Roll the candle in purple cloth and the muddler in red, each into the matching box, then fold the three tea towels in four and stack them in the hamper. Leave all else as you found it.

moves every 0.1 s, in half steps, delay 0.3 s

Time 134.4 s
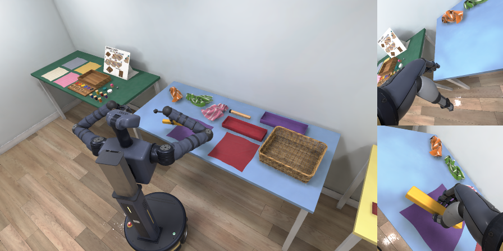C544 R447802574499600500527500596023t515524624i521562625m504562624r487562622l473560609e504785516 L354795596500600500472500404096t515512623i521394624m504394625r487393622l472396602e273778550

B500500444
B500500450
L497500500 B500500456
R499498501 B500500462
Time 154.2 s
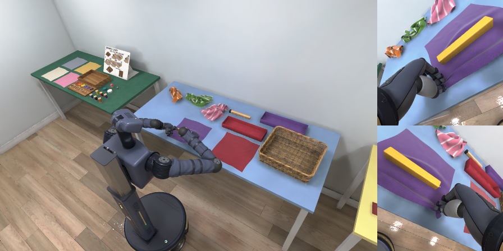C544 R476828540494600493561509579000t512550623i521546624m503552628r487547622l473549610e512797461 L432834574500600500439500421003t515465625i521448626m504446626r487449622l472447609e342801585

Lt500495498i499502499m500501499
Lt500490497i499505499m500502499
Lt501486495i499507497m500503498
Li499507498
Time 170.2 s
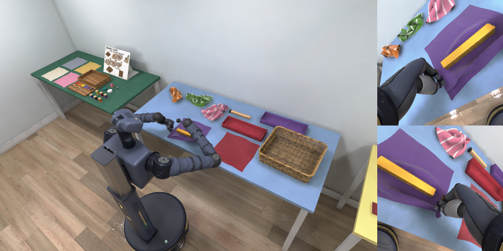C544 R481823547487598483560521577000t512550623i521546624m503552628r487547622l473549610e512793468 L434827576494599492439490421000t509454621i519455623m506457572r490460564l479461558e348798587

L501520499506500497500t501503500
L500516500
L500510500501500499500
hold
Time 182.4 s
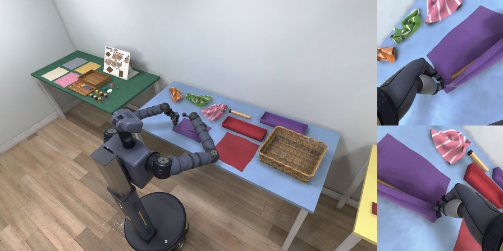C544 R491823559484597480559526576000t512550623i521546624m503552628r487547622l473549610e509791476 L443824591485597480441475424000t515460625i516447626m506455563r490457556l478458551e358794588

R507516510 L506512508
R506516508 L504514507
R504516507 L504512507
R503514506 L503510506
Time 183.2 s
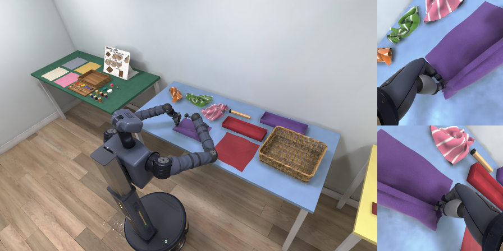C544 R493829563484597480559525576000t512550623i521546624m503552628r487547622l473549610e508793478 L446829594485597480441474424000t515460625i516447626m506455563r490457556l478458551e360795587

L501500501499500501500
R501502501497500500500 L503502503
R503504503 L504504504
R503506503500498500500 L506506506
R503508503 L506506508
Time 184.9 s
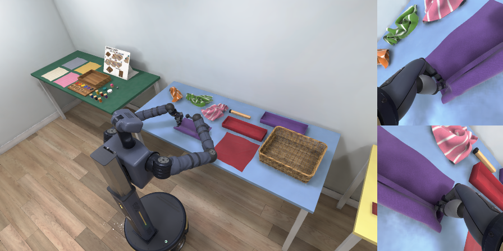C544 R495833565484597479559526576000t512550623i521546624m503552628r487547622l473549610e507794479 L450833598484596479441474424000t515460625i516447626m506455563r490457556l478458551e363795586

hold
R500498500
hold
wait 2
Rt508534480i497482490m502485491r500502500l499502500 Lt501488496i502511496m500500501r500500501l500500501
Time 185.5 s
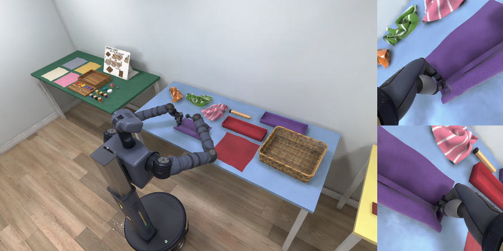C544 R495833565484597479559526576000t512550623i521546624m503552628r487547622l473549610e507794479 L450833598484597479441474424000t515460625i516447626m506455563r490457556l478458551e363795586

Rt505513493i499499499m501496496r500508500l498507500 Lt501497498i501502498m500501505r500501504l500500503
Rt503488500i500512501m500511499r500513501l498514500 Lt500507499i499492499m500502506r500502508l501502506
Rt503482501i500515501m500510497r500516501l500516500 Lt500511499i498489499m500501506r500501505l501502505
Rt505476502m500509498r500511500l501510500 Lt500512500i498489500
Rt502485502i500510501m500505499l501505500 Lt500506500i499494500m500500502r500500502l500500502
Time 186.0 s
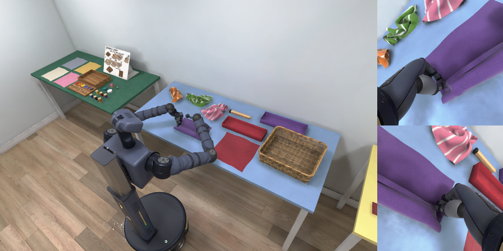C544 R495832565484597479559526576000t512550623i521548625m504555628r487552622l472553610e507794479 L450833598484597479441474424000t515460625i517446626m506456566r490458558l478458553e363795586

Rt500494501m500502500 Lm500500502l500500502
Lm500500502r500500502
Rt500501500 Lm500500502r500500502l500500501
Lm500500502
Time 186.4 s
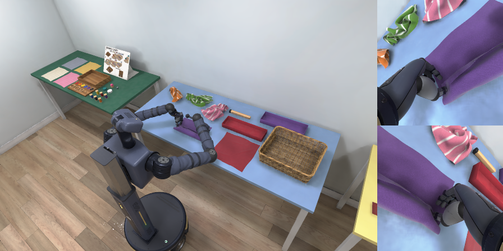C544 R495833565484597479559526576021t515528624i521563626m504565625r487565622l472566610e507794479 L450833598484597479441474424010t515471624i515435625m506457571r490459563l478460557e363795586

Lm500500502r500501501l501501501
Li500501500
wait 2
R500490500 L500490500
R500480500503500497500 L497478500504500499500
R500472500504500496500 L497470500506500497500
R501470499506500497500 L497470500506500497500
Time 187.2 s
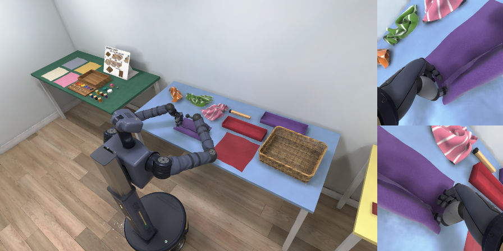C544 R495833565484597479559526576021t515529624i521565626m504565625r487565622l472567610e507794479 L450833598484597479441474424010t515471624i515435625m506457574r490460566l479461559e363795586

R501470499506500497500 L497470503504500496500
R501472499504498496500e508484494 L497470503506500494500
R501472499504500496500 L496472501506498497500
R501476499506500497500 L497476500504498499500
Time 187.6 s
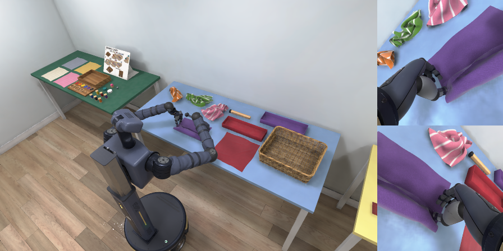C544 R495827566486597482560523577021t515529624i521565626m504565625r487565622l472567610e507792479 L449827598486597482440477423010t515471624i515435625m506457574r490460566l479461559e362793587

R501486499 L500484500
hold
L500500500
hold
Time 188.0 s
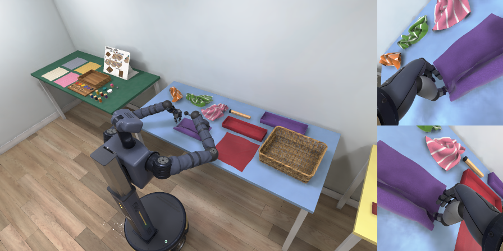C544 R496822565489598486560518578021t515529624i521565626m504565625r487565622l472567610e509790478 L449822599489598486441482422010t515471624i515435625m506457574r490460566l479461559e361791588

R497500500t500496500i500504500m500504500r500504500l500504500 L497500500501502499500
R486498503503500497500t500488500i500512500m500512500r500511500l501512500 L486496506501508499500
R472498509504500496500t500480500i500520500m500520500r501514500l500520500 L471492513501514499500
R459500514506500494500t500475500i500524500m500522500r501519500l500519499 L458488518501520496500
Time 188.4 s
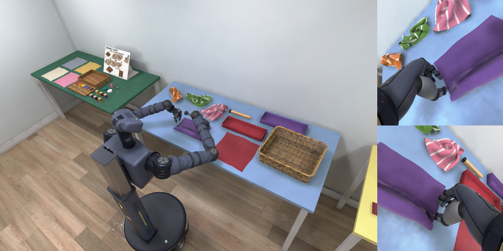C544 R496821565489598486560518578021t515529624i521565626m504565625r487565622l472567610e509790478 L449821599489598486440482422010t515471624i515435625m506457574r490460566l479461559e361791588

R454500514508500494500t500480500i500519500m500519500r500517500l500514497 L451486522501524496500
R448500514510498493500r500515499l500510496 L447484524501526496500
R447500515511498491500 L444484524503528497500
R445500517511500491500 L443484525504528496500
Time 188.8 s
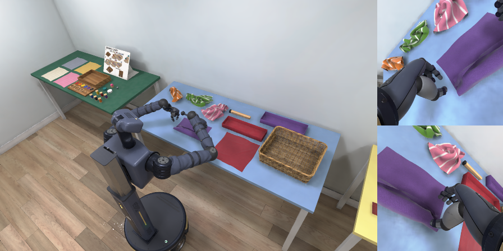C544 R490821568492599490560513579068t515505625i521589626m504588626r488585622l472589609e508790480 L442819602489599489431485429010t515471624i515435625m506457574r490460566l479461559e354791589

R445498517510500493500 L441484527503528494500
R448500517510500493500e484500526 L444484527501528496500e436484494
R452500515510498493500 L450484524501526496500
R461500512508498494500 L457488519503522497500
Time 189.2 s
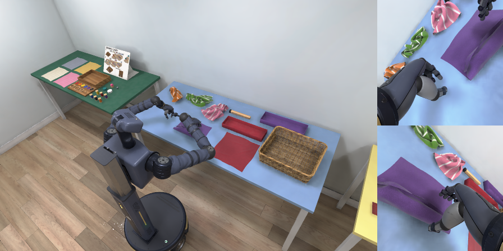C544 R479821572499600498560503580083t515498625i521595626m504596626r488596621l473594607e504792484 L430816608491599493418488444010t515471624i515435625m506457574r490460566l479461559e340790589

R468500511507500496500 L466492515501516499500
R480500506 L480494509500510500500
hold
L500500500500500500500
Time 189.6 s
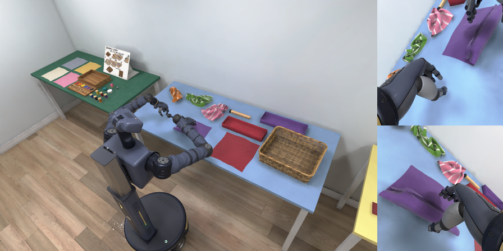C544 R469821575504600504560494580083t515498625i521595626m504596625r488596621l473594607e501793489 L420813613492600497409491460010t515471624i515435625m506457574r490460566l479461559e328787588

hold
hold
hold
R503508503
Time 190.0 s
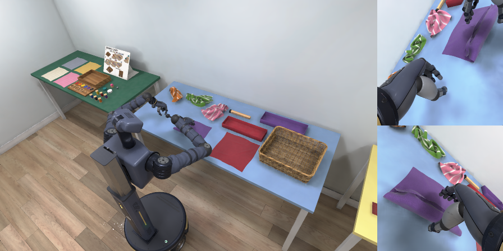C544 R468821576504600505560493580083t515498625i521595626m504596626r488596621l473594607e499793491 L418812614492600497408492463010t515471624i515435625m506457574r490460566l479461559e326787587

R504518507
R504526507
R503528508
R506530508
R504532507
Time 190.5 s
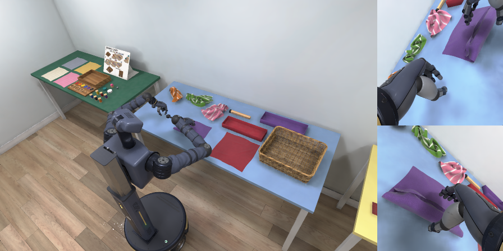C544 R468823576504600505560493580083t515498625i521595626m504596625r488596621l473594607e499794491 L418812614492600497408492463010t515471624i515435625m506457574r490460566l479461559e326787587

R504528504
R503522503
R501512501
hold
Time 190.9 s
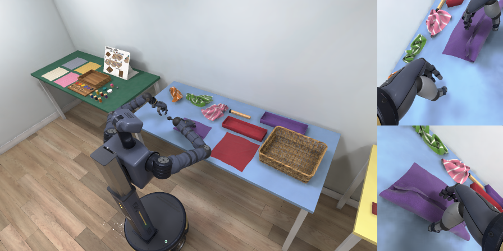C544 R469830578504600505560494580083t515498625i521595626m504596626r488596621l473594607e498797490 L418812614492600497408492463010t515471624i515435625m506457574r490460566l479461559e326787587

hold
R503498506
R507498510
R509496511
R507494510
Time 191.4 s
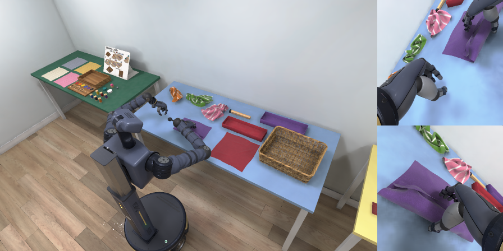C544 R469832578504600505560493580083t515498625i521595626m504596626r488596621l473594607e498799490 L418812614492600497408492463010t515471624i515435625m506457574r490460566l479461559e326787587

R506492508503500500500
R504488507
R504486507
R506486508e503484506
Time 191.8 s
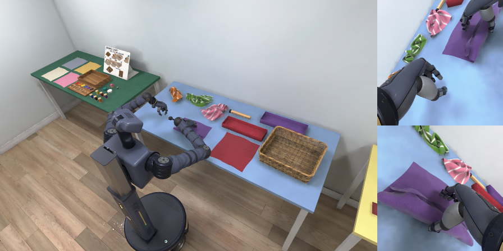C544 R471832581504600505560493580083t515498625i521595626m504596625r488596621l473594607e497798491 L418812614492600497408492463010t515471624i515435625m506457574r490460566l479461559e326787587

R507488510
R507488510
R507490510
R509490511
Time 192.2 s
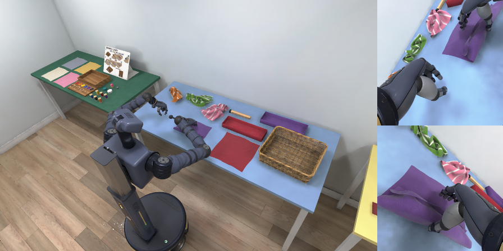C544 R472829582504600506560493580083t515497625i521595626m504596625r488596621l473594607e498796491 L418812614492600497408492463010t515471624i515435625m506457574r490460566l479461559e326787587

R509494511
R509496511
R509496508
R509496508
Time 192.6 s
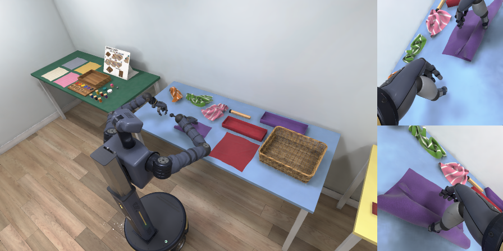C544 R474827585504600506560493580083t515497625i521595626m504596626r488596621l473594607e497794492 L418812614492600497408492463010t515471624i515435625m506457574r490460566l479461559e326787587

hold
hold
hold
hold
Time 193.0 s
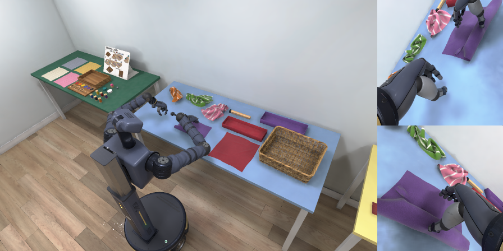C544 R476826587504600506560493580083t515497625i521595626m504596625r488596621l473594607e497793493 L418812614492600497408492463010t515471624i515435625m506457574r490460566l479461559e326787587

R503502506
R507502510
R509502511497500500500
R509502511
R509502511
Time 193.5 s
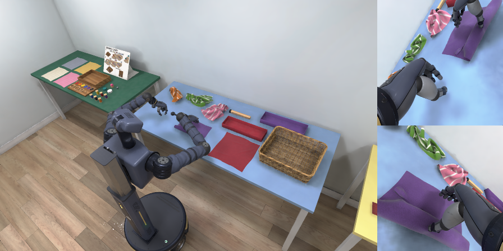C544 R476826587504600506560493580083t515497625i521595626m504596625r488596621l473594607e497793494 L418812614492600497408492463010t515471624i515435625m506457574r490460566l479461559e326787587

R510502513
R510502513
R507504510
R506504506t500502500
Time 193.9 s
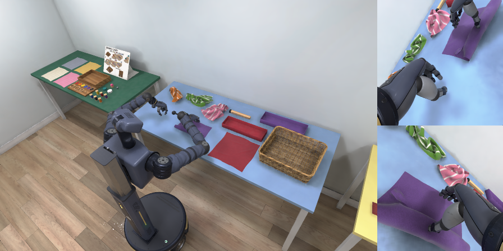C544 R478827590504600505560494580084t515497625i521595626m504596625r488596621l473594607e496793495 L418812614492600497408492463010t515471624i515435625m506457574r490460566l479461559e326787587

Rt500503500
Rt500505501
Rt500505501
hold
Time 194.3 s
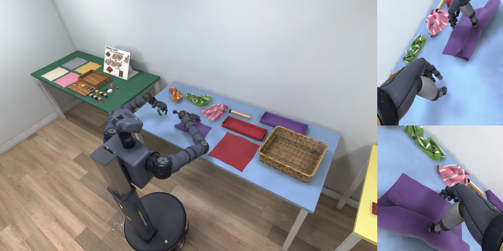C544 R479827592504600504560494580086t515495624i521595626m504596625r488596621l473594607e495792496 L418812614492600497408492463010t515471624i515435625m506457574r490460566l479461559e326787587

Rt500505501
hold
Rt501505500
Rt501505500
hold
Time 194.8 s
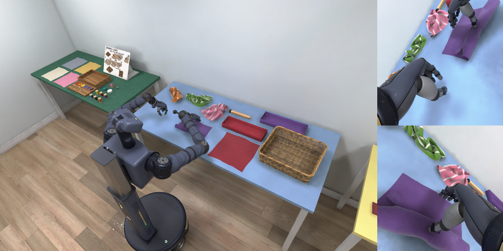C544 R479827592504600504560494580084t515496624i521595626m504596626r488596621l473594607e495792496 L418812614492600497408492463010t515471624i515435625m506457574r490460566l479461559e326787587

hold
R497496497
R494490494504500499500
R491490492t500501501
